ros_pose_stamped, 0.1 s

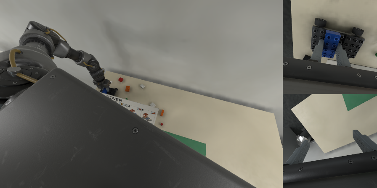R 357 -479 550, 0 0 -100, 0 100 0, 110. L 343 518 52, 0 0 -100, 28 -96 0, 30. Base. Head 32 62. Camera 104 33 831, 40 25 -88, 53 -85 0
right_pose: {position: {x: 0.3570, y: -0.4786, z: 0.5496}, orientation: {x: 0.000, y: 1.000, z: 0.001, w: 0.000}}
right_gripper: {position: 0.1100}
left_pose: {position: {x: 0.3432, y: 0.5180, z: 0.0525}, orientation: {x: 0.990, y: 0.143, z: -0.001, w: 0.001}}
left_gripper: {position: 0.0303}
base: {forward: 0.0000, left: 0.0000, turn_left: 0.000}
head: {pan: 0.557, tilt: 1.080}

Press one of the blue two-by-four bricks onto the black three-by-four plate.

right_pose: {position: {x: 0.3574, y: -0.4780, z: 0.5495}, orientation: {x: 0.000, y: 1.000, z: 0.001, w: 0.000}}
left_pose: {position: {x: 0.3430, y: 0.5183, z: 0.0444}, orientation: {x: 0.990, y: 0.143, z: 0.000, w: 0.001}}
left_gripper: {position: 0.0164}
